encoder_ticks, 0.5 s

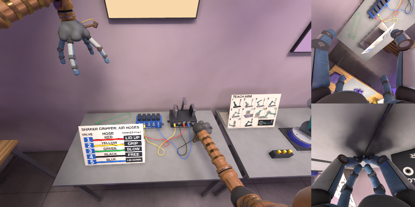R joints 60 23 -75 82 -15 -68 21, 750 -446 30, 47 -48 -74, 87 12 48, 16, tips 0 -18 179, 18 0 179, 0 18 179, -18 0 179. L joints 46 106 -78 76 -77 105 -56, 765 336 658, 0 0 -100, 0 -100 0, 195, tips 0 110 179, 110 0 179, 0 -110 179, -110 0 179. Torso joints 515. Base. Camera 120 -2 964, 72 -3 -70, -4 -100 0
2735,2314,1200,2985,1872,1271,2288,16,0,-18,179,18,0,179,0,18,179,-18,0,179,2572,3258,1160,2914,1176,3243,1406,195,0,110,179,110,0,179,0,-110,179,-110,0,179,515,0,0,2048

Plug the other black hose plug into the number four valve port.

2706,2330,1240,2954,1870,1240,2333,16,0,-18,179,18,-2,178,0,18,179,-18,0,179,2572,3258,1160,2913,1176,3243,1406,195,0,110,179,110,0,179,0,-110,179,-110,0,179,515,0,0,2048
